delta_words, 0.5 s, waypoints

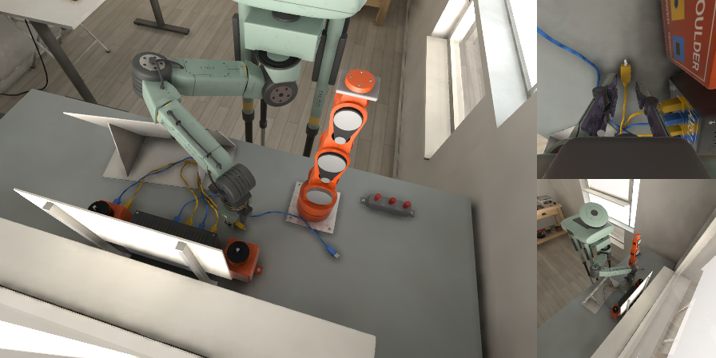R -79 821 348, -8 99 6, -60 0 -80, 30. Base. Camera 860, 2 86 51, 100 -3 0

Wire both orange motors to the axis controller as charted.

R left 2 down 17 away 1 tipaway 0 B500500500
